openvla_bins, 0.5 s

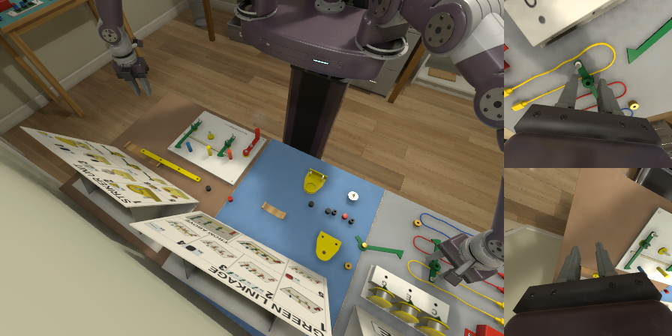R -399 -281 884, 3 53 85, 100 -1 -3, 30. L 501 261 645, 3 53 85, -38 -78 50, 37. Base. Camera 727, -3 -53 -85

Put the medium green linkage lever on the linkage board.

128 128 128 128 128 128 82 128 131 132 128 129 128 99 128 128 128
